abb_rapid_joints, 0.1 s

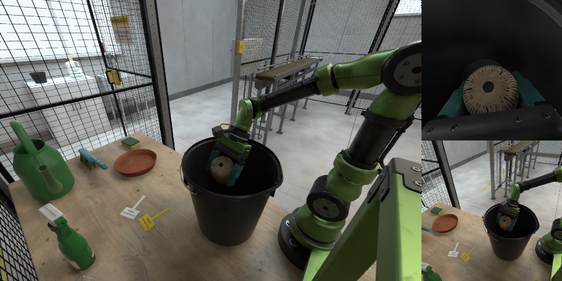R joints 1 -9 -2 131 14 67 54, 280 85 194, 11 45 -89, 99 -7 9, 75. Camera 37 430 570, 54 -66 -51, -77 -63 0
MoveAbsJ [1.1,-9.5,-1.6,131.1,14.2,66.8,54.3], vmax, fine, tool0;
g_MoveTo 75.5;

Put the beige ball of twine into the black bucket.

MoveAbsJ [-0.8,-2.2,-0.3,134.0,15.9,60.8,48.2], vmax, fine, tool0;
g_MoveTo 65.5;
